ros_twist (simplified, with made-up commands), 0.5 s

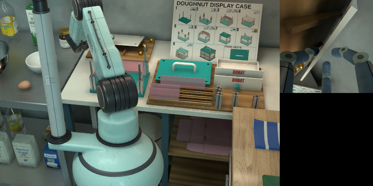R 645 206 76, 84 -36 -41, 42 -5 90, 27, tips 0 -25 147, 17 10 146, -18 10 145. Base. Camera -1046 -285 1088, 77 16 -61, 17 -98 -3

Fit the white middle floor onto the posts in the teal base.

twist: {linear: {x: 0.002, y: 0.002, z: 0.012}, angular: {x: -0.04, y: -0.04, z: 0.03}}
gripper: {position: 0.028}
thumb: {thumb_x: 0.000, thumb_y: -0.002, thumb_z: 0.002}
index: {index_x: 0.007, index_y: 0.003, index_z: 0.003}
middle: {middle_x: -0.003, middle_y: 0.002, middle_z: 0.003}
cmd_vel: {linear: {x: 0.000, y: 0.000}, angular: {z: 0.000}}
